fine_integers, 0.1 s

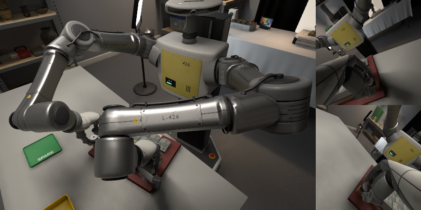R 594 -64 81, 1 0 -100, -96 -28 -1, 31, tips 15 27 134, 25 75 135, 6 75 135, -11 43 71. L 566 190 80, 1 0 -100, 96 28 1, 32, tips 15 -27 134, 25 -75 135, 7 -75 135, -11 -43 71. Base. Camera 772 408 589, -58 -50 -64, -63 78 -4
59355,-6376,8085,-25037,18869,-22,3131,1477,2720,13367,2525,7485,13524,637,7457,13469,-1066,4307,7106,56574,19014,7957,18781,25059,75,3188,1460,-2664,13444,2540,-7451,13545,692,-7494,13541,-1061,-4346,7092,0,0,0

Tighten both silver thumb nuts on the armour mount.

59281,-6290,8204,-28526,13150,-108,3134,1505,2698,13372,2525,7491,13523,637,7463,13465,-1068,4306,7116,56347,19118,8012,13040,28434,-82,3117,1502,-2666,13449,2538,-7446,13547,690,-7527,13540,-1061,-4367,7060,-5,4,-1
